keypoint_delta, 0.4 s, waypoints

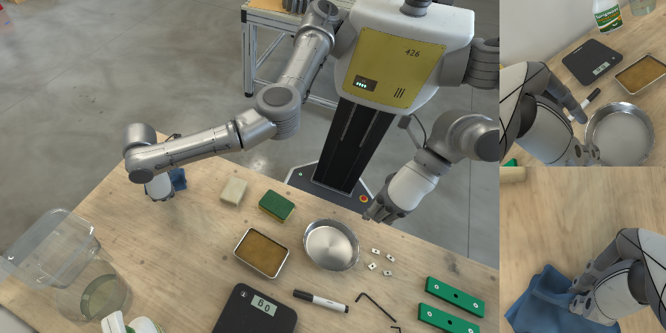R -249 721 464, -20 82 54, 27 57 -77, 0, tips 17 42 135, 26 56 136, 7 56 135, -11 52 132. L 284 565 303, -14 99 10, 63 0 78, 17, tips 15 -28 134, 16 -74 136, 7 -47 80, -11 -43 71. Camera 759, 1 80 60, 100 -1 0

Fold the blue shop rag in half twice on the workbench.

R491473527511521471511516468t505536482i494479490m499490495r500500500 L500500500t500500500i500500500m500500500r500500500
